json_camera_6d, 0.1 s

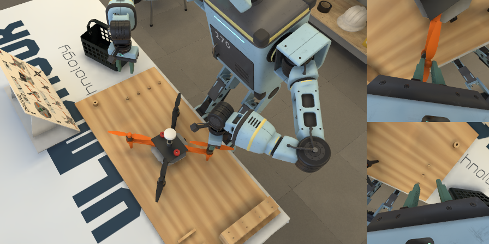R -243 -223 1305, -7 55 83, -98 -17 4, 42. L 114 89 1218, -6 55 84, 15 -82 55, 18. Base. Camera 1946, 7 -55 -83
{"right": {"position": [-0.243, -0.223, 1.305], "rotation": [-0.163, 0.816, -0.555, -0.984, -0.173, 0.035], "gripper": 0.042}, "left": {"position": [0.114, 0.089, 1.218], "rotation": [-0.987, -0.158, 0.031, 0.149, -0.823, 0.548], "gripper": 0.018}, "base": [0.000, 0.000, 0.000]}

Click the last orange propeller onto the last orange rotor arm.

{"right": {"position": [-0.243, -0.223, 1.305], "rotation": [-0.163, 0.816, -0.555, -0.984, -0.172, 0.035], "gripper": 0.042}, "left": {"position": [0.111, 0.092, 1.216], "rotation": [-0.987, -0.159, 0.031, 0.150, -0.823, 0.548], "gripper": 0.000}, "base": [0.000, 0.000, 0.000]}
